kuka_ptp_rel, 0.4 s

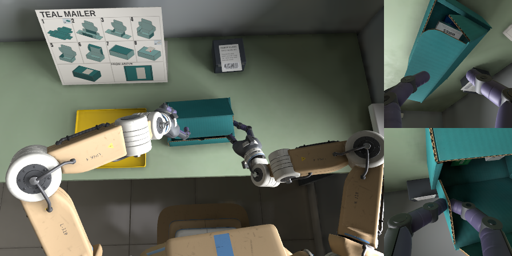R joints 96 24 -118 125 -33 -69 68, 474 -93 939, 83 29 -48, -20 95 23, 0, tips 0 -8 144, 0 6 145. L joints 130 19 -116 106 -49 11 33, 458 86 1040, 34 -30 -89, 82 55 13, 48, tips 0 33 146, 0 -32 147. Torso joints 476. Base. Camera 158 55 1930, 30 -1 -96, -4 -100 0

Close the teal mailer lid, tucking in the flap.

R: PTP_REL {A1 -0.01, A2 0.01, A3 0.03, A4 0.03, A5 -0.05, A6 -0.04, A7 0.03}
L: PTP_REL {A1 -2.64, A2 -10.09, A3 -0.84, A4 -13.94, A5 1.57, A6 11.11, A7 -15.47}
L: GRIP(59.1)
L: SET_thumb({thumb_x 0.0, thumb_y 5.0, thumb_z 0.0})
L: SET_index({index_x 0.0, index_y -3.7, index_z 0.0})
